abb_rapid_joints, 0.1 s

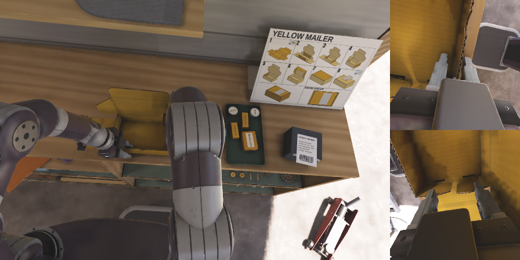R joints -9 32 24 94 12 31 -93, 456 -105 74, -1 11 -99, 100 2 -1, 68. L joints -8 21 50 94 63 24 -141, 384 61 23, 1 -37 -93, -100 -2 0, 29. Torso joints 742. Base. Camera 160 -134 844, 37 -6 -93, 5 -100 8
T_ROB_R: MoveAbsJ [-8.6,31.5,23.9,93.9,11.9,30.7,-92.7], vmax, fine, tool0;
T_ROB_R: g_MoveTo 68.0;
T_ROB_L: MoveAbsJ [-8.0,21.0,49.8,93.6,62.8,24.3,-140.9], vmax, fine, tool0;
T_ROB_L: g_MoveTo 28.5;
Set_torso [742.1];
Set_base [0.0,0.0,0.0];

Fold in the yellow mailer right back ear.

T_ROB_R: MoveAbsJ [-8.5,32.7,24.2,93.4,12.1,31.0,-92.9], vmax, fine, tool0;
T_ROB_R: g_MoveTo 68.5;
T_ROB_L: MoveAbsJ [-7.0,18.2,44.4,98.8,56.2,26.1,-134.5], vmax, fine, tool0;
T_ROB_L: g_MoveTo 29.3;
